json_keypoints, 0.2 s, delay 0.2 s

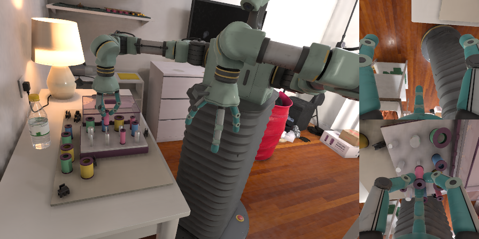R 458 -345 166, -1 0 -100, -95 -31 1, 16, tips 0 -16 146, 14 8 146, -13 8 145. L 443 93 268, 0 0 -100, 0 -100 0, 142, tips 0 82 147, 71 -41 147, -71 -41 147. Base. Camera 950 280 553, -77 -46 -45, -56 81 14
{"right": {"points": [458.5, -345.0, 286.4, 474.9, -339.8, 166.3, 441.0, -351.0, 166.5], "thumb": [0.0, -15.5, 145.8], "index": [14.5, 8.1, 145.8], "middle": [-13.3, 7.9, 145.2]}, "left": {"points": [443.1, 92.6, 388.3, 442.9, 11.7, 268.2, 443.0, 173.8, 268.5], "thumb": [0.0, 82.0, 146.6], "index": [71.1, -41.0, 146.5], "middle": [-71.1, -41.0, 146.5]}, "base": [0.0, 0.0, 0.000]}

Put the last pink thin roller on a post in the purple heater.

{"right": {"points": [458.0, -343.8, 278.4, 469.1, -341.5, 158.4, 449.3, -348.1, 158.3], "thumb": [0.0, -2.5, 139.1], "index": [-0.9, -2.9, 135.9], "middle": [0.4, 0.5, 137.3]}, "left": {"points": [443.0, 92.6, 388.3, 442.9, 11.6, 268.3, 442.9, 173.7, 268.4]}}
